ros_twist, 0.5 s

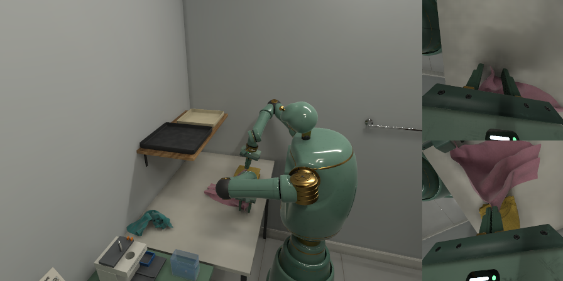R 376 -209 185, 18 0 -98, 98 -13 18, 2. L 348 -24 18, 7 0 -100, 100 2 7, 40. Base. Camera 128 1125 1010, 30 -85 -43, -95 -32 -3

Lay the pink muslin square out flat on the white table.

right_twist: {linear: {x: 0.000, y: 0.000, z: 0.000}, angular: {x: 0.00, y: 0.00, z: 0.00}}
right_gripper: {position: 0.000}
left_twist: {linear: {x: 0.002, y: -0.003, z: 0.001}, angular: {x: 0.00, y: -0.01, z: 0.00}}
left_gripper: {position: 0.017}
cmd_vel: {linear: {x: 0.000, y: 0.000}, angular: {z: 0.000}}
